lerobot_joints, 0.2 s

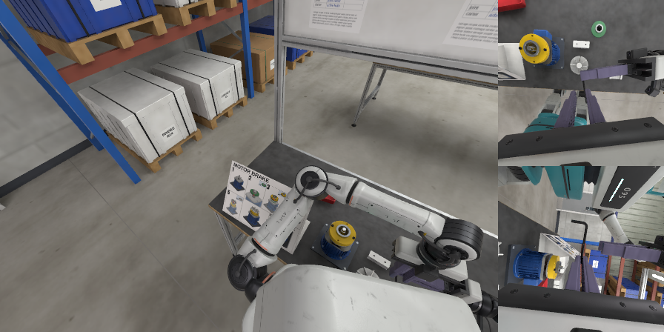R joints 91 56 -110 95 6 70 -20, 393 -77 245, -31 95 0, 1 1 100, 4. L joints 123 0 -88 84 -58 95 -77, 351 -74 298, 1 0 -100, 30 -95 0, 22. Torso joints 385. Base. Camera -30 74 989, 42 52 -74, 70 -70 -9
{"right_j1.pos": 90.7, "right_j2.pos": 55.6, "right_j3.pos": -109.7, "right_j4.pos": 94.7, "right_j5.pos": 5.7, "right_j6.pos": 70.0, "right_j7.pos": -19.8, "right_grip.pos": 3, "left_j1.pos": 122.9, "left_j2.pos": 0.2, "left_j3.pos": -88.0, "left_j4.pos": 83.6, "left_j5.pos": -57.7, "left_j6.pos": 95.1, "left_j7.pos": -76.9, "left_grip.pos": 17, "t1.pos": 385.3, "forward.pos": 0.0, "left.pos": 0.0, "turn_left.pos": 0.0}

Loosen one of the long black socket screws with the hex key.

{"right_j1.pos": 90.5, "right_j2.pos": 55.2, "right_j3.pos": -109.3, "right_j4.pos": 96.2, "right_j5.pos": 5.7, "right_j6.pos": 68.0, "right_j7.pos": -20.1, "right_grip.pos": 0, "left_j1.pos": 122.9, "left_j2.pos": 0.2, "left_j3.pos": -88.1, "left_j4.pos": 83.7, "left_j5.pos": -57.8, "left_j6.pos": 95.1, "left_j7.pos": -76.9, "left_grip.pos": 17, "t1.pos": 385.3, "forward.pos": -0.1, "left.pos": 0.0, "turn_left.pos": 0.0}
